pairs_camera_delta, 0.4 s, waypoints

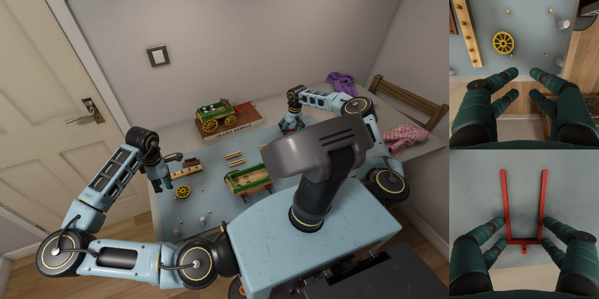R 335 -93 1139, 8 67 74, -98 20 -7, 54, tips 19 -36 131, 19 35 131, -19 35 131, -19 -35 131. L -210 122 787, 8 67 74, 30 69 -66, 15, tips 19 15 131, 19 -16 131, -19 -16 131, -19 16 131. Base. Camera 1629, -8 -67 -74

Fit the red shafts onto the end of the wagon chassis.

R: position x=-1 y=-3 z=-3 rotation rx=+0.0 ry=-0.1 rz=+0.1 grip=-9 thumb thumb_x=+0 thumb_y=+3 thumb_z=+0 index index_x=+0 index_y=-5 index_z=-1 middle middle_x=+0 middle_y=-4 middle_z=+0 ring ring_x=+0 ring_y=+4 ring_z=+0 | L: position x=+0 y=+0 z=+0 thumb thumb_x=+0 thumb_y=+1 thumb_z=+0 middle middle_x=+0 middle_y=+0 middle_z=+0 ring ring_x=+0 ring_y=+0 ring_z=+0 | base forward=+0 left=+0 turn_left=+0.0
